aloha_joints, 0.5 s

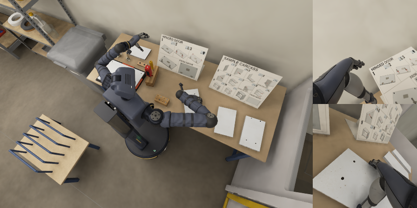R joints 92 58 -117 133 43 -92 128, 426 -275 5, 0 1 -100, 71 -71 -1, 96, tips 16 -29 113, 21 124 112, 4 123 115, -12 123 111, -28 114 95. L joints 29 64 2 138 51 -65 52, 498 262 313, 60 -31 -74, -78 -3 -62, 96, tips 15 12 123, 21 -106 124, 4 -106 125, -13 -107 122, -28 -104 102. Torso joints 608. Base. Camera -111 -519 1282, 24 34 -91, 64 -76 -11
[0.500, 1.121, 0.038, 2.405, 0.892, -1.142, 0.904, 1.00, 0.015, 0.012, 0.123, 0.021, -0.106, 0.124, 0.004, -0.106, 0.125, -0.013, -0.107, 0.122, -0.028, -0.104, 0.102, 1.614, 1.008, -2.046, 2.319, 0.751, -1.611, 2.226, 1.00, 0.016, -0.029, 0.113, 0.021, 0.124, 0.112, 0.004, 0.123, 0.115, -0.012, 0.123, 0.111, -0.028, 0.114, 0.095, 0.608, 0.000, 0.000, 0.000]

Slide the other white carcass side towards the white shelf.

[0.509, 1.119, 0.028, 2.404, 0.888, -1.145, 0.905, 1.00, 0.015, 0.012, 0.123, 0.021, -0.106, 0.124, 0.004, -0.106, 0.125, -0.013, -0.107, 0.122, -0.028, -0.104, 0.102, 1.623, 1.131, -2.038, 2.202, 0.839, -1.642, 2.305, 1.00, 0.013, -0.019, 0.118, 0.021, 0.111, 0.118, 0.005, 0.113, 0.118, -0.012, 0.120, 0.113, -0.028, 0.114, 0.095, 0.608, 0.000, 0.000, 0.000]
